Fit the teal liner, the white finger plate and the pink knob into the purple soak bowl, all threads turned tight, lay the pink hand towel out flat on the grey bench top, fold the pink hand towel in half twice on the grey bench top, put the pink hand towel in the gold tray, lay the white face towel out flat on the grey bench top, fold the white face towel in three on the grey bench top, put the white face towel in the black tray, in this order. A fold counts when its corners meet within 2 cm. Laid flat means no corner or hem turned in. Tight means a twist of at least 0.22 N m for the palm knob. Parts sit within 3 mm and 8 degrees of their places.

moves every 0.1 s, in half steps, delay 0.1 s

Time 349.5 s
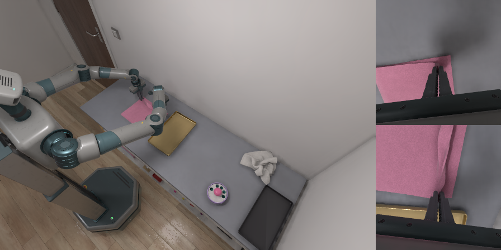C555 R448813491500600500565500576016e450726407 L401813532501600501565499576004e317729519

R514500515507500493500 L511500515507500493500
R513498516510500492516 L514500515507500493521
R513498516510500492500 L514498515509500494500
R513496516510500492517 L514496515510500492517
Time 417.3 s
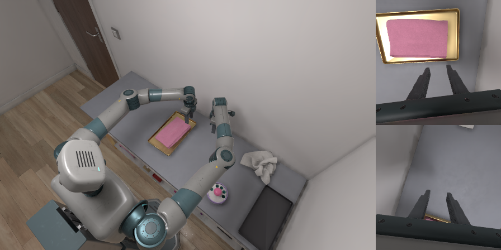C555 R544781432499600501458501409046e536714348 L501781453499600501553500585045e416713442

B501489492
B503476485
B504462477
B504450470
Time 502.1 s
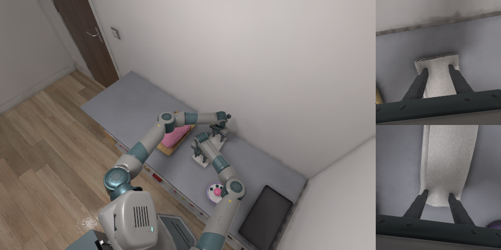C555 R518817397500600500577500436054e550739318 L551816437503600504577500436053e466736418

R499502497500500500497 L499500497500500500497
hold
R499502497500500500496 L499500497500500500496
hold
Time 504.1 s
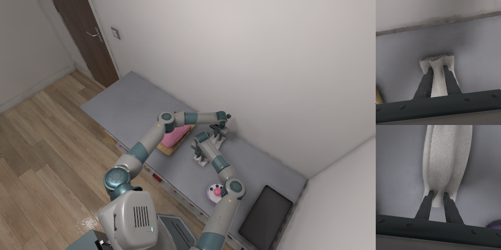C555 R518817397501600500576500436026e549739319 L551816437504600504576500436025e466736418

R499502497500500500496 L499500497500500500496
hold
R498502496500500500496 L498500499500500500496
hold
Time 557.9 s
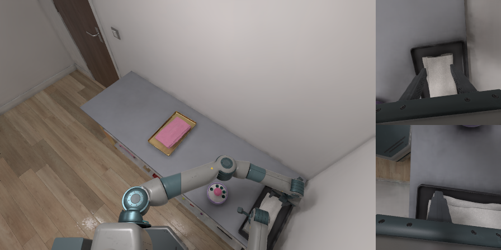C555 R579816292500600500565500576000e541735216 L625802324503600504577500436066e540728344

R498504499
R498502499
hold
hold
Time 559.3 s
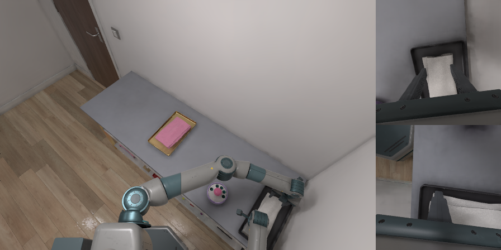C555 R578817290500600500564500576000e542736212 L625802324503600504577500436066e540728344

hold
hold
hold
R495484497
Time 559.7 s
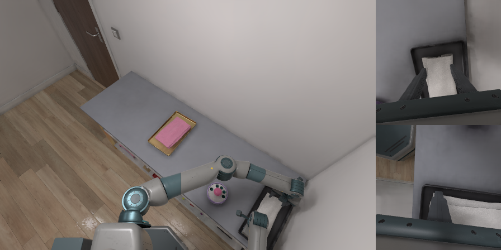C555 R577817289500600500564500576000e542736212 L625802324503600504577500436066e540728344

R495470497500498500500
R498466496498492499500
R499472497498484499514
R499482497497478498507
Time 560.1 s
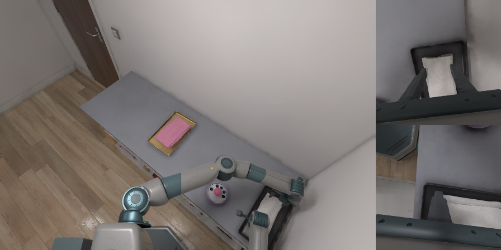C555 R577812289501600499561500579009e543733211 L625802323503600504577500436066e540728344

R501488496495474497500
R499494494495472497504
R499496494495472497505
R499496494495472497500
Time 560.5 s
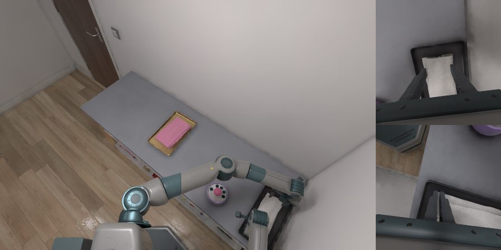C555 R577811288503600497548501588008e543732212 L625802324503600504577500436066e540728344

R501494496495472497500
R501494496495472497500
R499496494495472497504
R500496493495472497500
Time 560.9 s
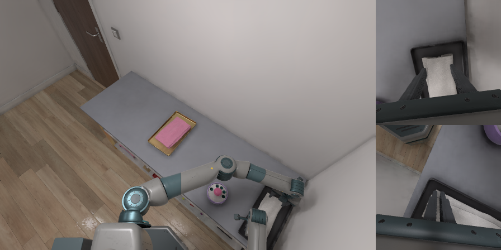C555 R578811288506600494532504595012e543730213 L625802324503600504577500436066e540728344

R502494494495472497500
R503494495495472497500
R501494496495472497504
R499496497495472497500
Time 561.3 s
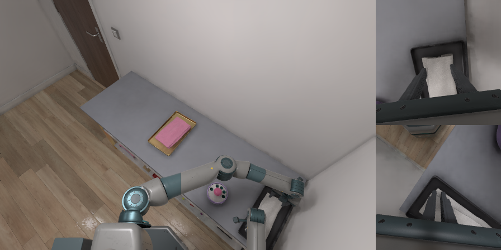C555 R579810287509599493515506599016e543729213 L625802324503600504577500436066e540728344

R499496494495472497500
R501496496495472497500
R501494496495472497504
R502494497495472497500
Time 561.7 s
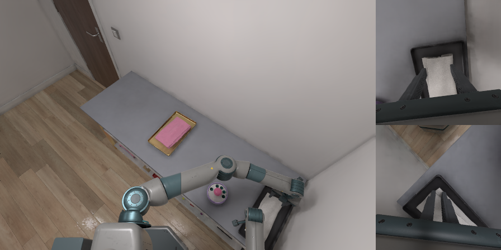C555 R579810287512599491498509600020e543728213 L625802324503600504577500436066e540728344

R501494496495472497500
R501494496495474497500
R501494496495474497504
R501494496495472497500
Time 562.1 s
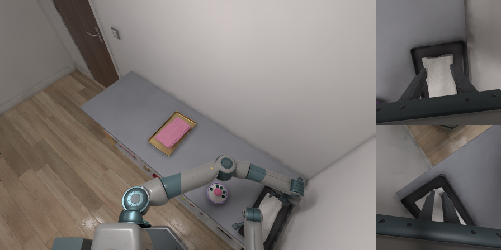C555 R580809286515598490482512598024e544726213 L625802324503600504577500436066e540728344

R501494496495472497500
R501494496495472497500
R502494497495472497504
R502494497495472497500
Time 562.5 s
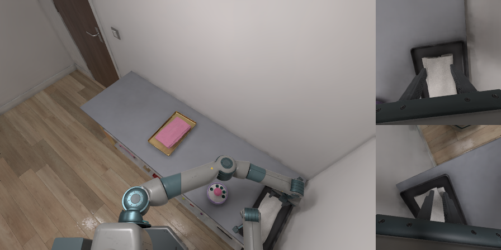C555 R580809286519598490466516593028e544725212 L625802324503600504577500436066e540728344

R499496497495472497500
R499496497495472497500
R499494497496472495504
R499494497496472495500
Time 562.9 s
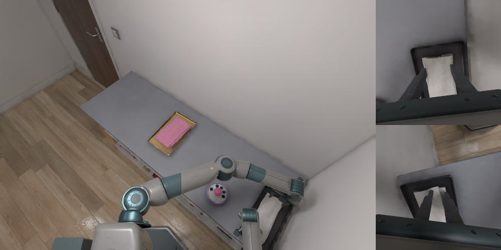C555 R581808286523597491451519585032e544724211 L625802324503600504577500436066e540728344

R499494497495472497500
R501494496495474497500
R499494497495474497503
R499494497495476497500
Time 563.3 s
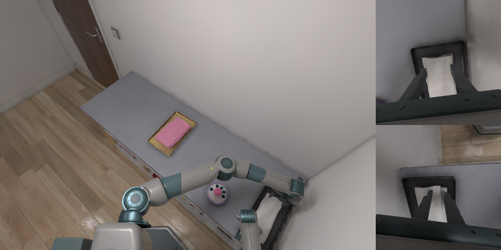C555 R581807285526596492438523575035e545722210 L625802324503600504577500436066e540728344

R499496497497476498500
R499496497497482498500
R499496497498486499500
R499498497498492499500
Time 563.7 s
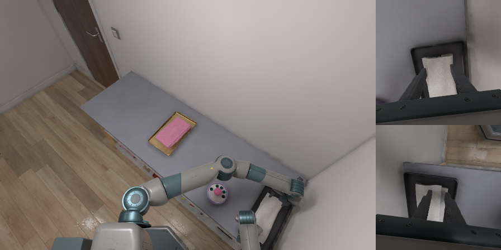C555 R581807285529596493430526566035e545721209 L625802324503600504577500436066e540728344

R499498497500496500504
hold
R498498499500500500497
hold
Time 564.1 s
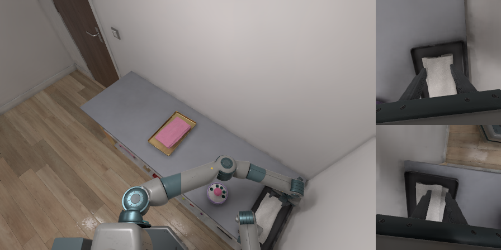C555 R581807285529596494428526565038e545721209 L625802324503600504577500436066e540728344

hold
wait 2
R498500496500502500500
R498500496499504502500
R498504496498506503503
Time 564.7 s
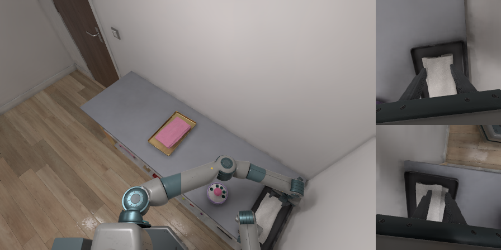C555 R581807285528596493429526566037e545721209 L625802324503600504577500436066e540728344

R498504499497506505500
R498506499497508505500
R498506499497508505500
R499506497497508505503
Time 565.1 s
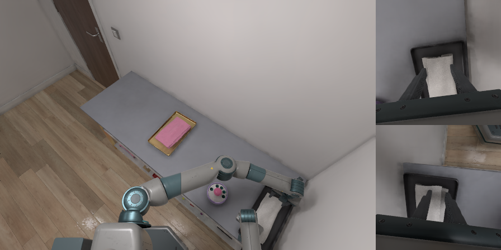C555 R581809285525596490431525568039e544722212 L625802324503600504577500436066e540728344

R501506496497508505494
R499506497495508507500
R498506496494508505500
R497506498495508504500
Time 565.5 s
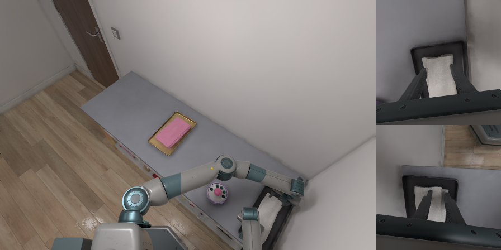C555 R582810285521597486434524571033e543724215 L625802324503600504577500436066e540728344

R498506496495508504500
R499506497497508505500
R501504496497508505500
R499502497498506503503
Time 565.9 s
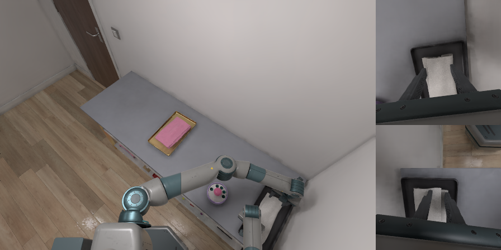C555 R582812285517597482436524573033e542725219 L625802324503600504577500436066e540728344

R499502497499504502500
R498506499500502500496
R498512499
R498514499
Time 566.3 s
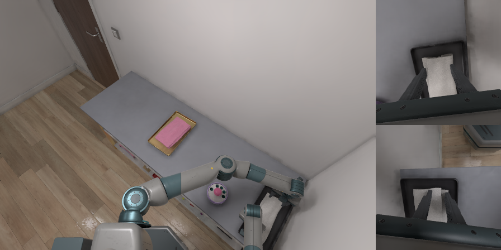C555 R582813285516597482438524574032e541727220 L625802324503600504577500436066e540728344

R498512499
R498508496
R498504496
hold
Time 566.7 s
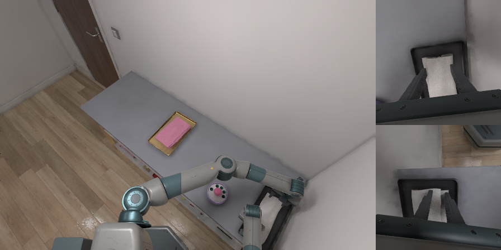C555 R582815285516597482438524574033e541728220 L625802324503600504577500436066e540728344

R498500499
hold
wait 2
R496498499498500499496
R494498501497500498493
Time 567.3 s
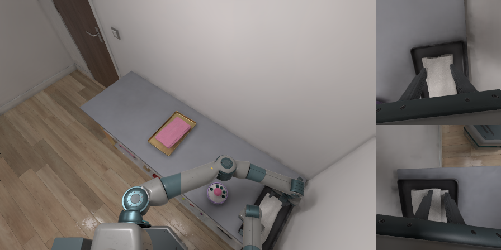C555 R582815285516597481438525574032e541728220 L625802324503600504577500436066e540728344

R494498501495500497500
R494498501493500495497
R494498501495500494500
R494498501495500494497
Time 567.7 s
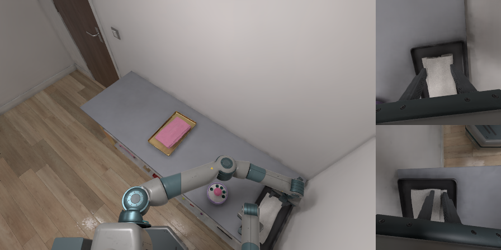C555 R582815285519596478438529573023e540728223 L625802324503600504577500436066e540728344

R494498501495500494500
R494498501495500497497
R497498501497500498500
hold
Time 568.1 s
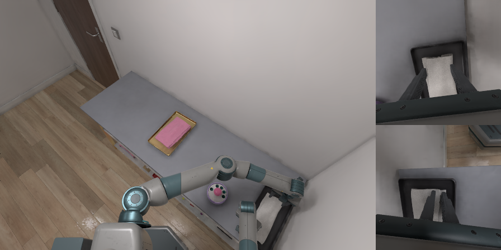C555 R581815286521595475439532572017e539728225 L625802324503600504577500436066e540728344

hold
R497498498
hold
R497498498500500500497
R494500501497500498497
R492500504495500497496
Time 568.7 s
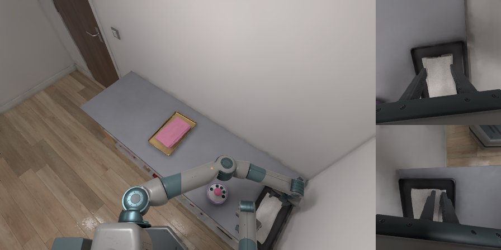C555 R581815286521594475439533572014e539728226 L625802324503600504577500436066e540728344

R492500504495500494500
R493498503495500494500
hold
hold
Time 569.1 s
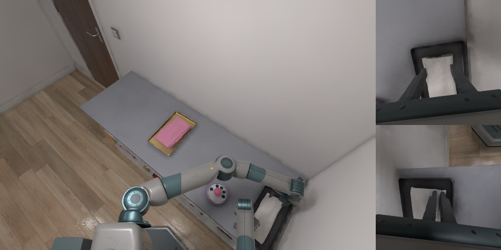C555 R580815287524593472440537571010e538728229 L625802324503600504577500436066e540728344

hold
hold
R498496499
R498492499
R498490499
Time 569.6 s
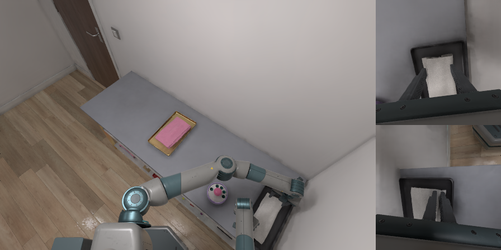C555 R580815287525593471441538571010e537727229 L625802324503600504577500436066e540728344

R497486498
R497484498
R497482498
R497482498
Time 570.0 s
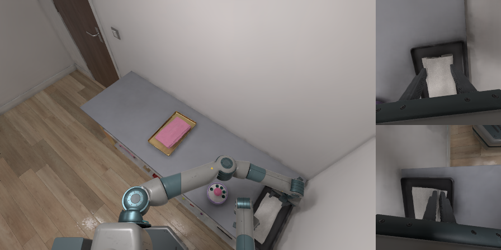C555 R580813287524593472440538571009e538726228 L625802324503600504577500436066e540728344

R501478498506500502500
R504474498513500502500
R508472496519500504500
R505472496521500505500e521496449
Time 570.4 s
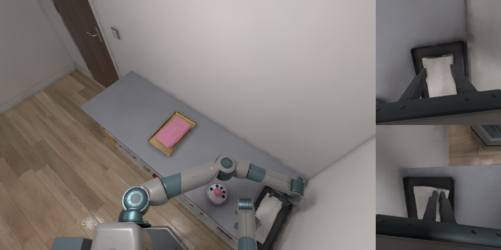C555 R581809287524595477440533573009e540723224 L625802324503600504577500436066e540728344

R505474496521500505500
R504474498519500504500
R504478498515498503500
R501482498512498504500
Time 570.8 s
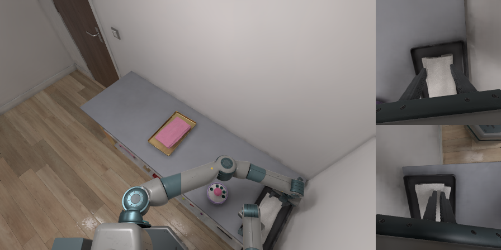C555 R582805287521597488439522576009e543722215 L625802324503600504577500436066e540728344

R498488499
R497492498504500501500
hold
hold
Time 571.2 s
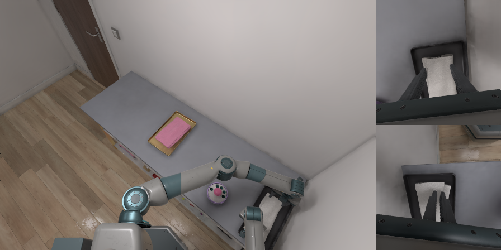C555 R582804287520598492439519577009e544722212 L625802324503600504577500436066e540728344

hold
R498500496498498499504
R496502492496496499509
R492506490494494498500
R491508489491492499515
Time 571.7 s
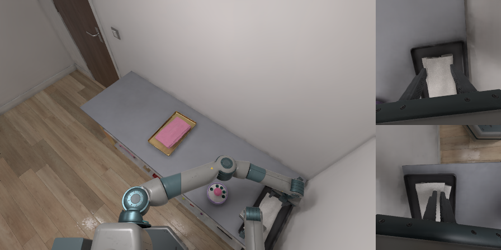C555 R582804286521597490437521575011e544722212 L625802324503600504577500436066e540728344

R489508488490490498500
R490508486490490498506
R489508485490490498500
R490508486490492498505
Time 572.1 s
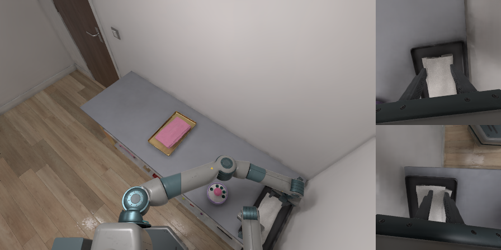C555 R581806284523596485433526570030e544722213 L625802324503600504577500436066e540728344

R489508488490490498500
R491508489490490498506
R490510486490490498500
R490510486490492498500
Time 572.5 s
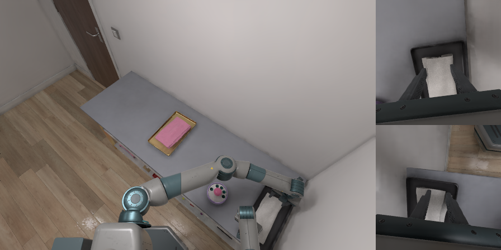C555 R579808282525595481430532564041e543722215 L625802324503600504577500436066e540728344

R491514489
R493518493496496499500
R495518497
R497518498
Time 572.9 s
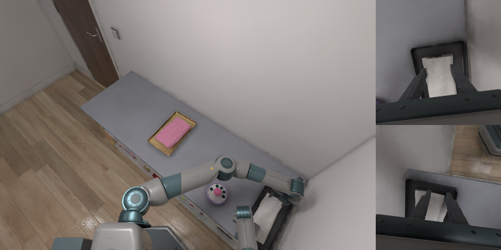C555 R578811281526594478428534561041e543723216 L625802324503600504577500436066e540728344

R498516499
R498518499
R498514499
R498512499
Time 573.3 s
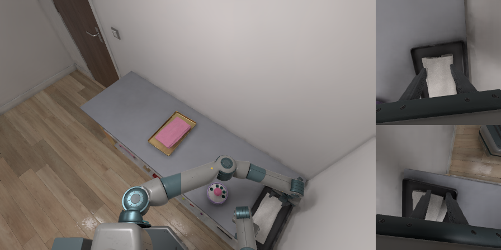C555 R578815281526594478428534560041e543725217 L625802324503600504577500436066e540728344

R497508498
R497506498
hold
hold
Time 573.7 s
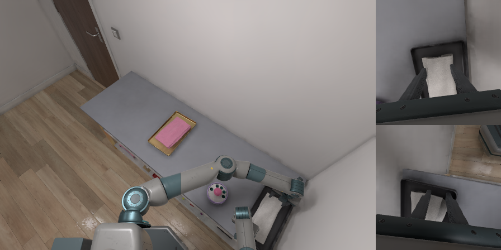C555 R578816281526594478428534561041e543726217 L625802324503600504577500436066e540728344

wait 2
R503502495
R509502494
R511502491498500496500
R510502492496500495497
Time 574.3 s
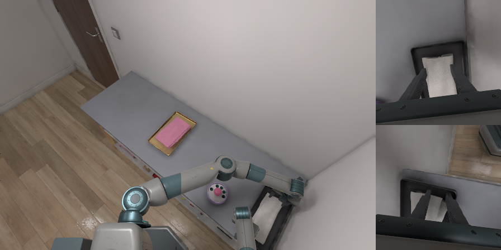C555 R579816281526594478428534561041e543726217 L625802324503600504577500436066e540728344

R506500492494500491500
R503498495491500489494
R499496497490500486500
R497492498489500485493
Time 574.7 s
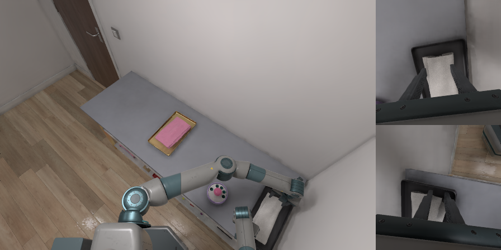C555 R580816280530592475430540559032e542726219 L625802324503600504577500436066e540728344

R496492499489500485500
R494492501489500488500
hold
R497496501
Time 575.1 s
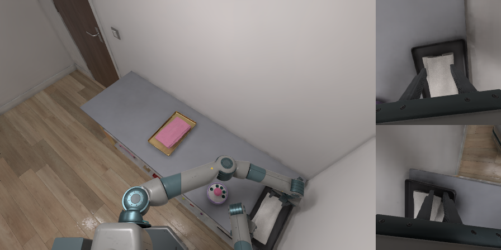C555 R580815280538587468433549556025e540725224 L625802324503600504577500436066e540728344

R498496499499500497500
hold
hold
R499498497507500507509
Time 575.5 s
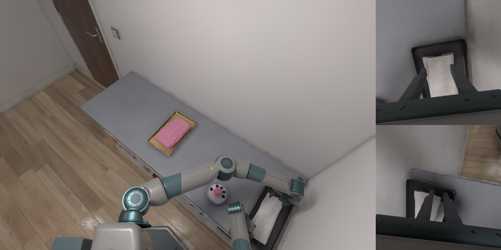C555 R580815281539586468434550556025e540725224 L625802324503600504577500436066e540728344

R501500498513500516518
R506500495518500523500
R506504492520500524505
R507502490520500524500
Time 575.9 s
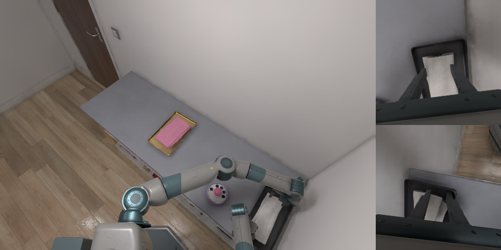C555 R581815280531592474430540559048e542725218 L625802324503600504577500436066e540728344

R507504490516500519500
R507500490511500512500
R507500490
R506498492
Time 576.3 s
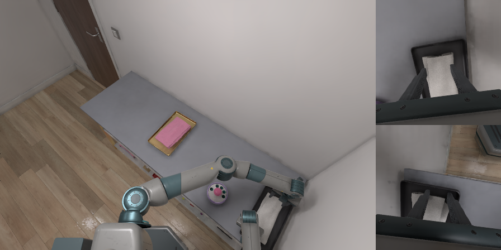C555 R582816279520596483426527562048e544726212 L625802324503600504577500436066e540728344

R505496493498500496493
R501494496494500491500
R496492499489500485492
R493490503484500481500
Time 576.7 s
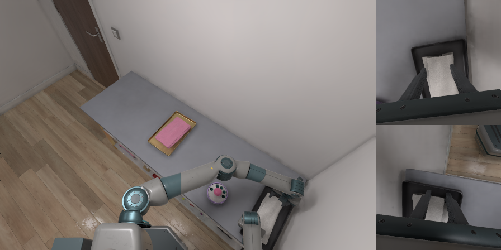C555 R583815278523596481427530561033e544726213 L625802324503600504577500436066e540728344

R492488504483500479492
R492490504482500477500
R492492502483500479500
R493496500487500486500
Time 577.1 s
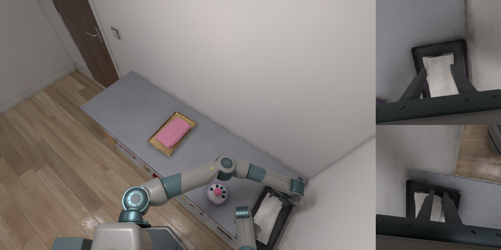C555 R582814279535589471432545558025e541724221 L625802324503600504577500436066e540728344

R496496499
hold
hold
hold
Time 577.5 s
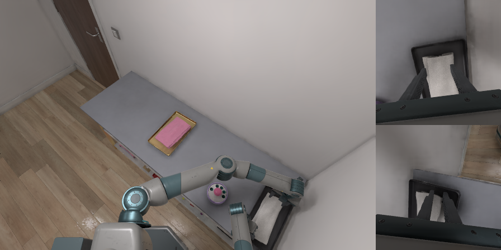C555 R582814279538587468434550556025e540724223 L625802324503600504577500436066e540728344

R496500499507500507496
R496504499514500515491
R496504499516500519500
R496504499513500514494
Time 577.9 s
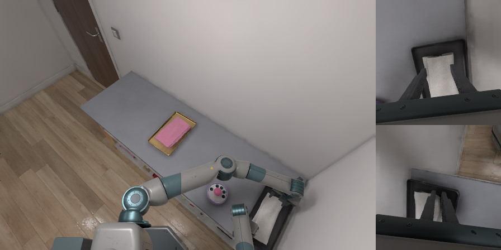C555 R582814279532591473431542558016e542724219 L625802324503600504577500436066e540728344

R493502503504500505500
R491502503498500496495
R491500503494500491495
R492500502491500489500
